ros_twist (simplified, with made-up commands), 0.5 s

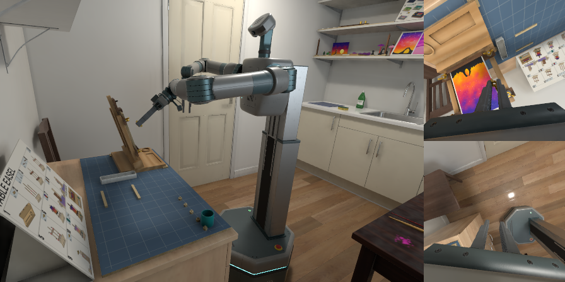R 394 -379 1015, 0 0 -100, -97 26 0, 30. L 713 41 1038, 73 18 -66, -2 97 25, 14. Base. Camera 721 1193 1324, -30 -90 -31, -95 30 5

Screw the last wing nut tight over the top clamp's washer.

right_twist: {linear: {x: 0.000, y: 0.000, z: 0.000}, angular: {x: 0.00, y: 0.00, z: 0.00}}
right_gripper: {position: 0.030}
left_twist: {linear: {x: 0.090, y: -0.108, z: 0.169}, angular: {x: 0.05, y: -0.65, z: 0.04}}
left_gripper: {position: 0.000}
cmd_vel: {linear: {x: 0.000, y: 0.000}, angular: {z: 0.000}}
